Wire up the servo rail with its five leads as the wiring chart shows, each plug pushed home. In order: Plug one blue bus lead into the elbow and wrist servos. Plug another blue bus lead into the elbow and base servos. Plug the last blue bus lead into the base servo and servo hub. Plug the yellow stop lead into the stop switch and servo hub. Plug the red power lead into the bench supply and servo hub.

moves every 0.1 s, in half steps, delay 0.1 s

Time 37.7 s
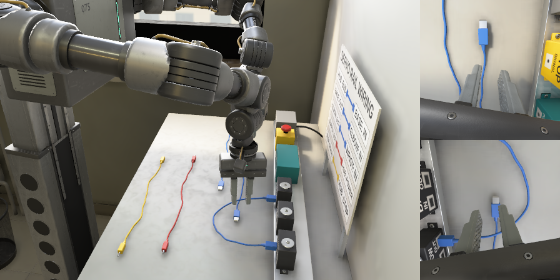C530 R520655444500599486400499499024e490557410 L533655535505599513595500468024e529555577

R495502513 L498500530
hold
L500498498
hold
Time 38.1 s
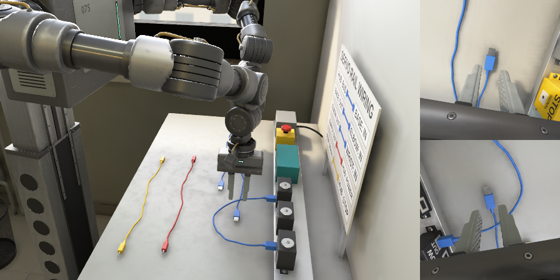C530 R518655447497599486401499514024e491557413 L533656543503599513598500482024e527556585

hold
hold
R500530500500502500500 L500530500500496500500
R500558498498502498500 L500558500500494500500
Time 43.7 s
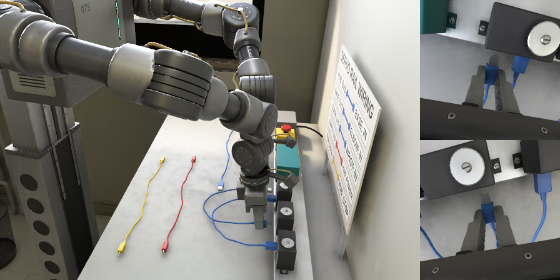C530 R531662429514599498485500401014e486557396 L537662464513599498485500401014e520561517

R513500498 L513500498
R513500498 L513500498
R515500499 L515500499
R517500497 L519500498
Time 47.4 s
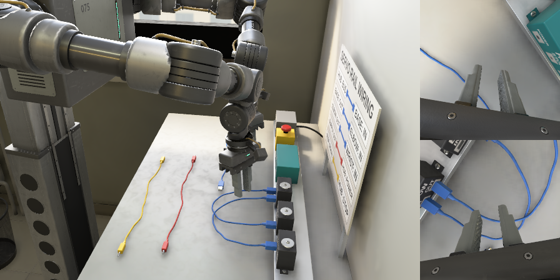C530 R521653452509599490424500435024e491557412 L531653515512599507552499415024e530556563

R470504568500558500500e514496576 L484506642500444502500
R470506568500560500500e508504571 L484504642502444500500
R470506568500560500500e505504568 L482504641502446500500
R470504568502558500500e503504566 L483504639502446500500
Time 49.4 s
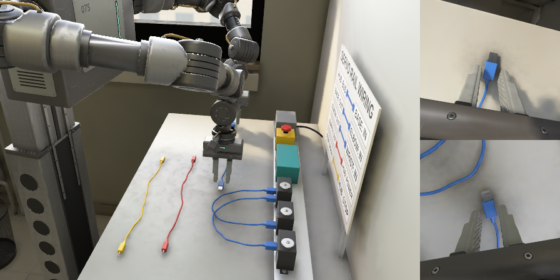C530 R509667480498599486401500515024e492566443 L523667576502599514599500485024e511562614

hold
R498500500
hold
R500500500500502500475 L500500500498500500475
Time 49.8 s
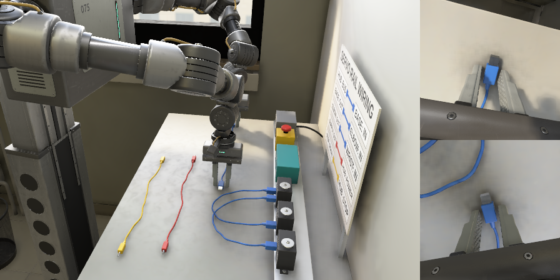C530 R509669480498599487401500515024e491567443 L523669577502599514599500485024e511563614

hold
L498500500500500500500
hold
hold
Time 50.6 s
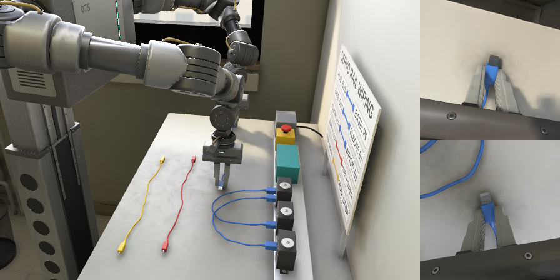C530 R509669480498599487401500516014e491568443 L523669577502599514599500485014e511563614

R500462500 L500460500e501472504
R504438491498490500500 L503436484500506498500
R509428473495474497500 L506424458503520496500
R517442454491458494500e509436475 L510440427507538493500
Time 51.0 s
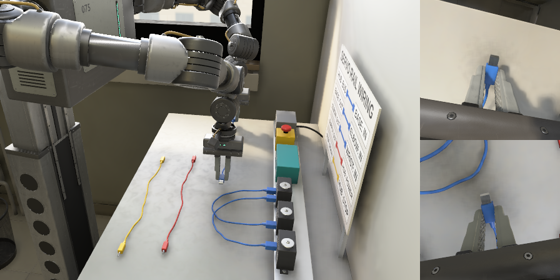C530 R510661480499599486401501512014e492563441 L523661575503599514599499483014e511559615

R524470442487444491500e506448479 L517470395510552490500
R527496436485438491500 L519496375511562486500
R529506434486436489500e501488464 L520506367511566486500e564502343
R529506436486434489500e499500451 L520506367509568484500e552494341
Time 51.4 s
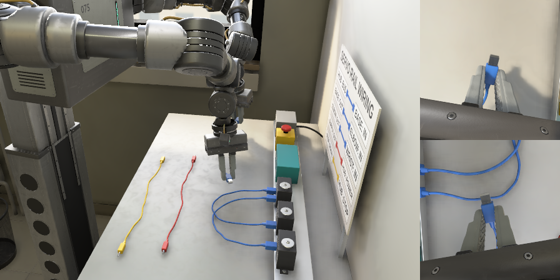C530 R514656469511597480403506475014e494553437 L527656555516597517586495450014e521557598

R527506436486434489500e499502445 L519506371509566484500e534500348
R527506434486434489500e494508436 L517506371509566484500e521510361
R527506434486434489500e493502431 L517506371511566486500
R527506434486434489500e490498425 L519506371511566486500
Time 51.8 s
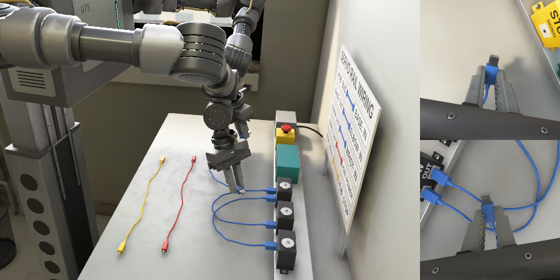C530 R520657457527594479423508436014e493553427 L531657531532594513556492417014e530557569

R527506436486434489500e484506415 L518506369509566485500
R526506440486436487500e479514402 L518504369509566485500
R523506443488438489500e470522396 L515504371509562485500
R521506453488446489500e468526406 L513502384507554487500e487516434
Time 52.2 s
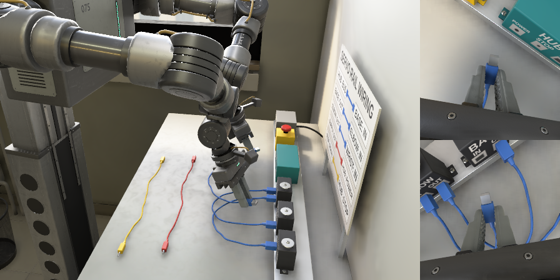C530 R525659445542590485458505410014e491555411 L535658506544590503515496401014e530559548

R517504467491458492500e472522427 L508502410504542489500e488518457
R514502482493472495500e482510456 L506502438504530493500
R509500494496482497500 L504502460501518496500
R504500501498490498500 L503500476500510498500
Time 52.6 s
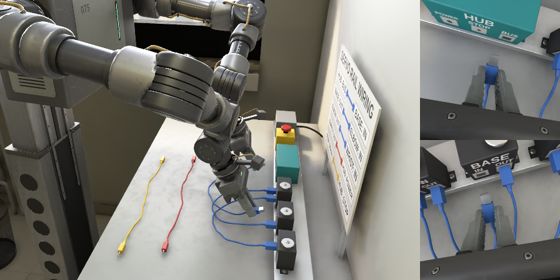C530 R528660439549587492482501402014e486558397 L536659489549587494488500401014e527561537

R500500500
hold
hold
hold
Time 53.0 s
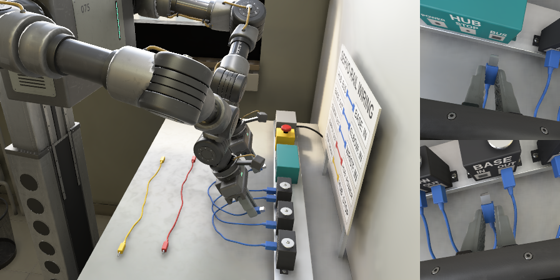C530 R529660438550587493485501401014e485558395 L536659487549587493485500401014e527562535

R502502500500500510500 L504500501500500508500
R504504501502500519500 L506504499503500517500
R508504500503500525500 L508506500503500525500
R506506499504500529500 L504508499504500529500
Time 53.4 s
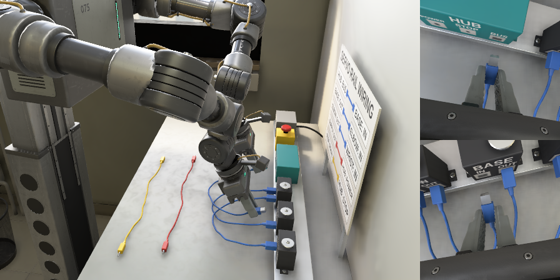C530 R529660439543590494485500401014e486558396 L537659487543590494486500401014e527561537

R506504499504500529500 L506504499504500529500
R506504499504500529500 L506504499504500529500
R506502499503500527500 L506504499503500527500
R506502499503500525500 L506506499504500523500
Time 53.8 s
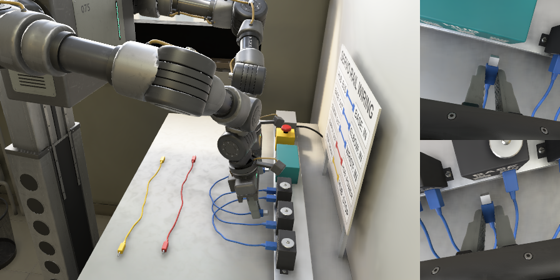C530 R530661438525597496485500401014e487556399 L538661487525597496486500401014e528560540

R508502500502500519500 L508504500503502517500
R509502498502500513500 L508502500502502513500
R509502498 L509500498501500506500
R511500498 L511500498
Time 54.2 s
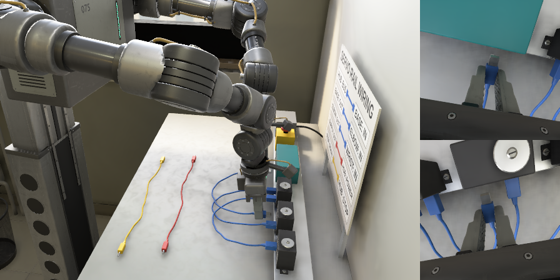C530 R532661438513599498485500401014e488557403 L540661487514599497485500401014e528560540

R513500498 L511500496
R513500498 L513500496
R513500498 L513500498
R513500498 L515500499
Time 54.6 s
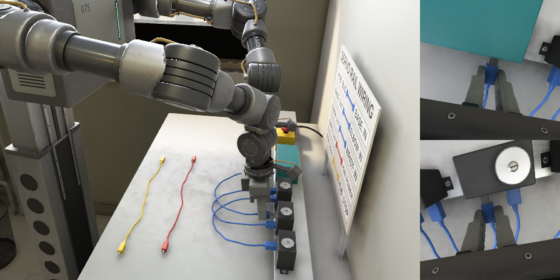C530 R534662438513599498485500401014e489557405 L542661486514599498485500401014e528560539

R519498498 L517498497
R523500496 L523498496
R533498496 L531498496
R538498495 L538498495
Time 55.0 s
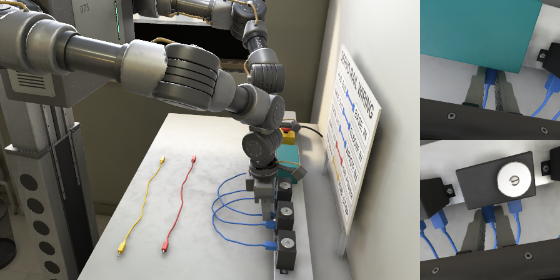C530 R537662437512599498485500401014e489558407 L545662486513599498485500401014e528561538

R535500497 L536498495
R525500497 L525498497
R515500499 L516498499
R504500501 L506498499
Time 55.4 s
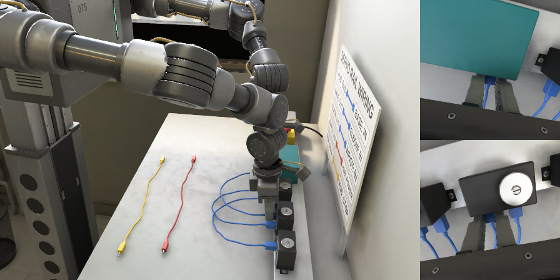C530 R538662437511599498485499401014e490559410 L546662485512599498485500401014e527561537

R500500502 L502498500
R498500502 L498498502
R498498502
hold
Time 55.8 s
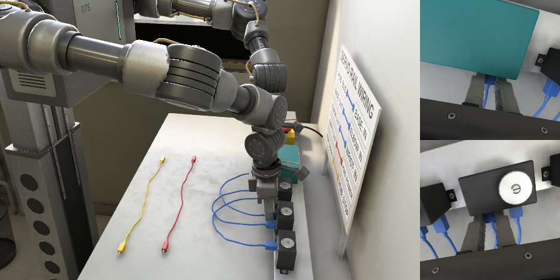C530 R538662437513599497485499401014e490558407 L546662485514599498485500401014e528561538

hold
R498498502500500500510 L500498502500500500510
hold
hold
hold
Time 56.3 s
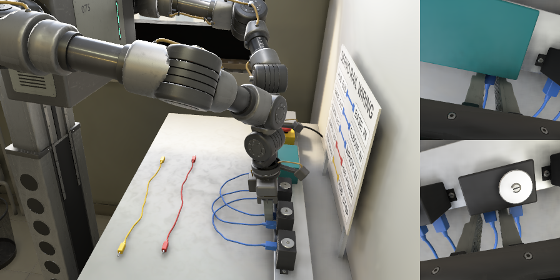C530 R538662437513599498485500401024e490558407 L546662485514599498485500401014e528561538

R500500500
hold
R498496502 L496494501
R487478502 L485476501
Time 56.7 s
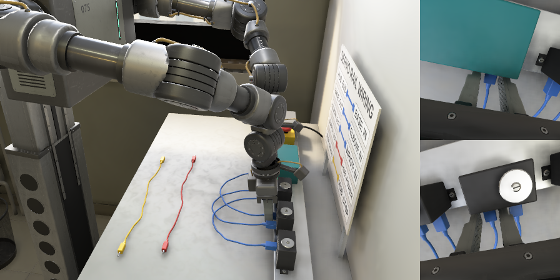C530 R538662437513599498485500401024e489558407 L546661486514599498485500401024e528561539

R473458503500502500500 L471458504500496500500e506466509
R442450497500516500500e487454455 L442450513500482500500
R413454489500532500500e479458441 L413456526500466500500
R388474478500550500500 L395476534500448500500
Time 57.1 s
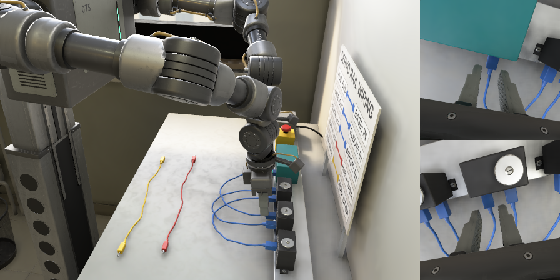C530 R533655438513599497482500402024e488553402 L541655487514599498489500401024e529556540

R379492472500560500500 L386492539500438500500e499502496
R376506467500566500500 L384506540502434502500e495498475
R376508467500566502500 L386508539502434502500e492484458
R372508469500568502500 L384508540502432502500e491488453
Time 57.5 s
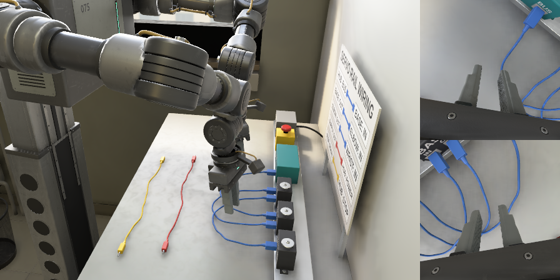C530 R511652433512599493449500414024e483551390 L520652493514599503526499403024e529555541

R372506469500566502500 L384506542502432502500e486492446
R372506469500568500500 L379506543502430502500e483502442
R374506469500568500500e483514474 L382508542502432500500e477506432
R373508471500566502500e492500488 L382508540502432500500e472508423
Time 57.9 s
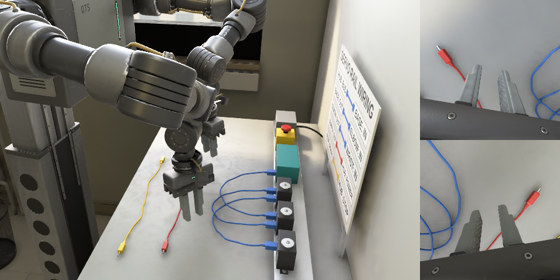C530 R487653426508599488417500445024e479554382 L498653501511599508565499424024e527553531

R372508469500566502500e495502493 L382508540502432502500e468516426
R377506472500566502500e493512495 L384506538500434502500
R383504473500562502500e489522492 L391506537500438502500
R404504479500552502500e491524492 L410504531500448500500
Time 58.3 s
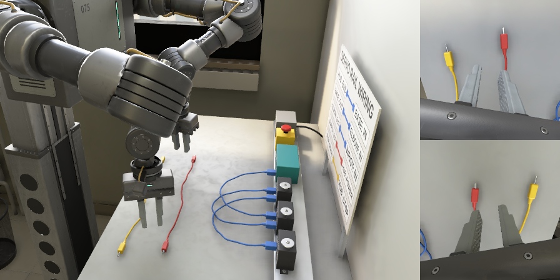C530 R463655420502599486401500485024e477556380 L476655508506599512591499459024e521556517

R428504484500538502500 L434504524502460500500
R461502492500522500500 L463502511502478502500
hold
hold
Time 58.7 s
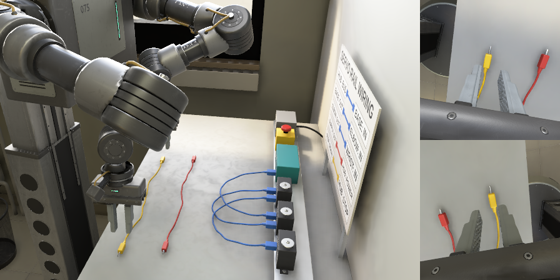C530 R448655417498599486401500512024e475560378 L462655512502599514599500486024e515562508

L502500500500500500500
R500500500 L500500500
hold
hold
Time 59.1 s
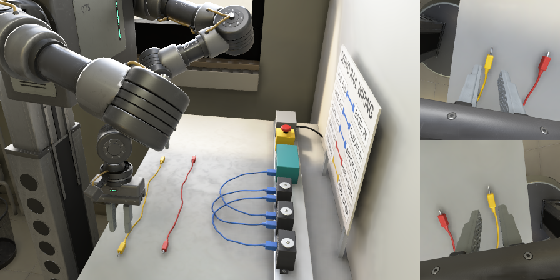C530 R448655417498599486401500513024e476560379 L462655513502599514599500486024e516562508

R498530498500502502496 L500530502500500500496
R498560498500504502500 L498558502
R496576497 L498574502
R498568500500502498500 L498564498
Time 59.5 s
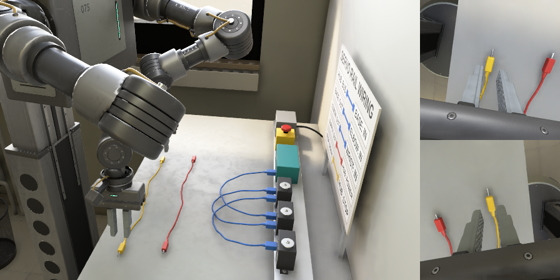C530 R448660417497599486401499514020e473564377 L462661513502599514599500486020e515567510

R498542500 L500542500
hold
R500500500500500500500
R500500500
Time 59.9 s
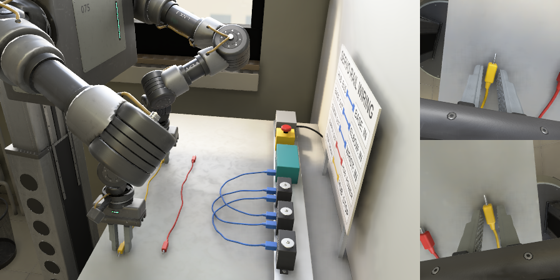C530 R448669416498599486401500515020e470572376 L462669513502599514599500486020e515575513

hold
R500500500500500500479 L500500500500500500479
hold
hold
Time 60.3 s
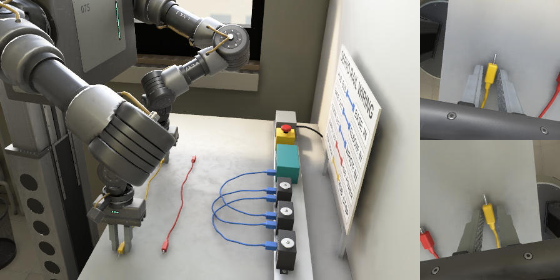C530 R448669416497599486401499515020e470572375 L462669513502599514599500486016e515575513

R500500500
hold
hold
R500484500 L500484500
R500456500 L500456500
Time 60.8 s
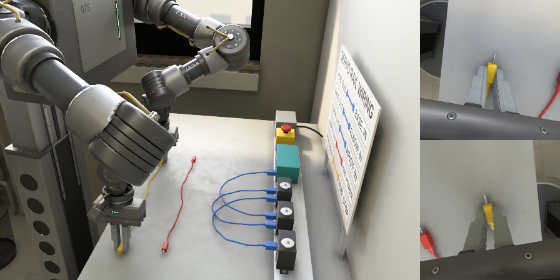C530 R448669416497599486401499515010e470572375 L462669513502599514599500486010e515575513

R502432502 L500432500
R500428502 L500428500
R500444500 L500444500
R500468498 L500468500
